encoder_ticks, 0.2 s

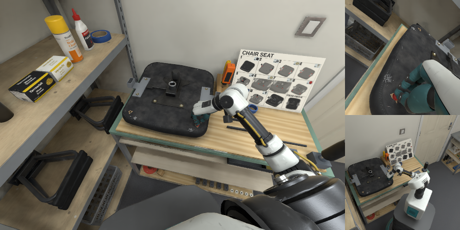R joints 4 44 119 69 -81 -33, 410 -285 118, 2 1 -100, 56 83 2, 0, tips 14 46 122, 21 51 125, 5 47 124, -10 40 61, -21 40 55. Torso joints 381. Base. Head -20 50. Camera 72 -31 677, 59 -22 -78, -34 -94 0
2090,2544,3398,2832,1129,1675,0,14,46,122,21,51,125,5,47,124,-10,40,61,-21,40,55,381,0,0,2048,1821,2617

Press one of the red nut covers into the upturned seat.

2089,2543,3397,2830,1130,1673,0,19,73,108,19,34,118,4,35,116,-10,41,58,-21,40,54,381,0,0,2048,1822,2617
